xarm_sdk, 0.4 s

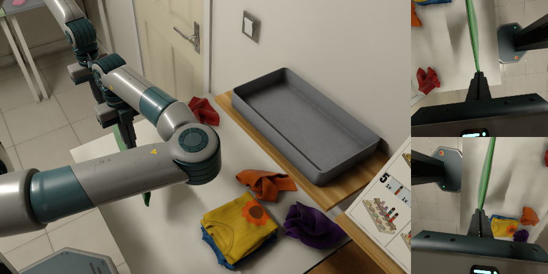R 439 -75 322, 0 -14 -99, 100 0 0, 3. L 441 162 311, 0 -9 -100, -100 -1 0, 2. Base. Camera 241 -784 1115, 37 58 -73, 84 -54 0
right.set_servo_cartesian([439.3, -75.1, 321.6, 180.0, 8.1, 90.0])
right.set_gripper_position(20)
left.set_servo_cartesian([441.1, 161.9, 311.2, -179.8, -5.3, -89.6])
left.set_gripper_position(16)
base.move(0.0, 0.0, 0.0)

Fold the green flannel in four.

right.set_servo_cartesian([439.0, -78.8, 321.1, 180.1, 8.6, 90.4])
right.set_gripper_position(40)
left.set_servo_cartesian([440.4, 163.3, 311.1, -179.9, -4.7, -89.6])
left.set_gripper_position(3)
